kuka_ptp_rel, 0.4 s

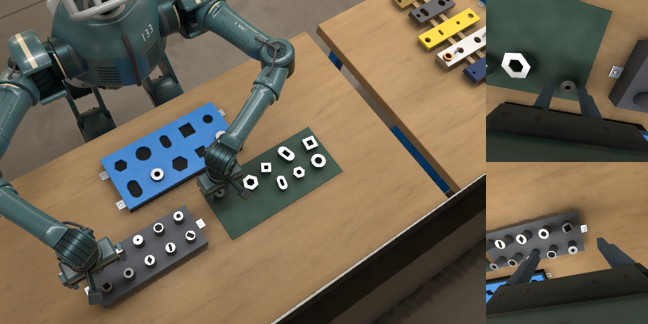R joints 106 43 -96 69 -81 99 -154, 556 -309 132, 0 0 -100, 1 -100 0, 110. L joints 98 18 -99 82 -82 85 -116, 500 48 32, 0 0 -100, 1 -100 0, 45. Torso joints 252. Base. Camera 882 -210 1253, -31 27 -91, 53 84 6

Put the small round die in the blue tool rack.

L: GRIP(1.4)
